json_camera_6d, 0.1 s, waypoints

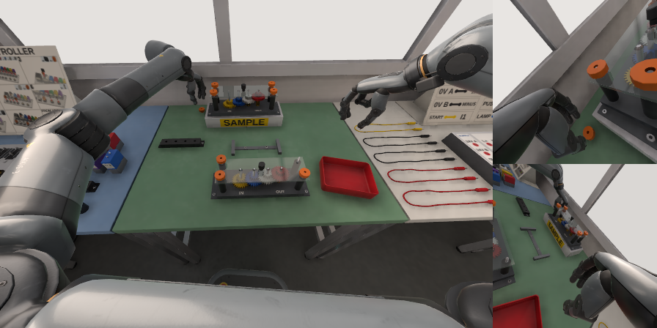R 297 -125 453, 0 63 78, -52 -66 54, 33, tips 17 22 123, 26 71 125, 6 72 124, -13 40 67. L -211 -288 719, 1 63 78, -35 73 -59, 33, tips 17 -22 124, 26 -71 125, 6 -72 125, -13 -40 67. Base. Camera 1252, 0 -62 -78
{"right": {"position": [0.297, -0.125, 0.453], "rotation": [-0.855, 0.405, -0.323, -0.518, -0.662, 0.541], "gripper": 0.033, "thumb": [0.017, 0.022, 0.123], "index": [0.026, 0.071, 0.125], "middle": [0.006, 0.072, 0.124], "ring": [-0.013, 0.040, 0.067]}, "left": {"position": [-0.211, -0.288, 0.719], "rotation": [0.938, 0.266, -0.221, -0.346, 0.732, -0.587], "gripper": 0.033, "thumb": [0.017, -0.022, 0.124], "index": [0.026, -0.071, 0.125], "middle": [0.006, -0.072, 0.125], "ring": [-0.013, -0.040, 0.067]}, "base": [0.000, 0.000, 0.000]}

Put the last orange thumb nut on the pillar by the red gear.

{"right": {"position": [0.298, -0.126, 0.453], "rotation": [-0.855, 0.405, -0.324, -0.518, -0.662, 0.541], "gripper": 0.033, "thumb": [0.016, 0.023, 0.123], "index": [0.025, 0.070, 0.125], "middle": [0.006, 0.071, 0.124], "ring": [-0.013, 0.041, 0.066]}, "left": {"position": [-0.211, -0.282, 0.726], "rotation": [0.934, 0.274, -0.231, -0.358, 0.728, -0.584], "gripper": 0.032, "thumb": [0.017, -0.022, 0.124], "index": [0.025, -0.071, 0.125], "middle": [0.006, -0.072, 0.125], "ring": [-0.013, -0.040, 0.067]}, "base": [0.000, 0.000, 0.000]}
